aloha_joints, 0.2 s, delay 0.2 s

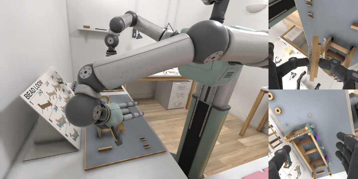R joints 121 42 -122 110 -73 18 -2, 508 -245 203, 0 0 -100, -91 41 0, 99, tips 0 -59 145, 23 58 147, 0 58 147, -23 58 147. L joints 96 4 -140 42 -62 92 -52, 563 67 155, -59 -54 -60, 79 -24 -56, 17, tips 0 19 129, 23 -87 141, 0 -16 130, -23 -90 139. Torso joints 756. Camera 720 466 456, -43 -82 -37, -90 43 9
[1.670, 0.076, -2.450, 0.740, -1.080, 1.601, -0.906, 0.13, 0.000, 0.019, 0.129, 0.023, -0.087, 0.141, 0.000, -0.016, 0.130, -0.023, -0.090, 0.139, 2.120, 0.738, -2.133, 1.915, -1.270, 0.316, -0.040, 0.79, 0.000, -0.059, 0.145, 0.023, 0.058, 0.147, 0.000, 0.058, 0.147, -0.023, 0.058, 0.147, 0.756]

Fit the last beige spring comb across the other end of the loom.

[1.592, 0.138, -2.378, 0.690, -0.938, 1.684, -0.636, 0.02, 0.000, 0.016, 0.128, 0.023, -0.087, 0.141, 0.000, -0.011, 0.128, -0.023, -0.091, 0.139, 2.114, 0.738, -2.135, 1.915, -1.266, 0.311, -0.039, 0.80, 0.000, -0.059, 0.145, 0.023, 0.058, 0.147, 0.000, 0.058, 0.147, -0.023, 0.058, 0.147, 0.759]
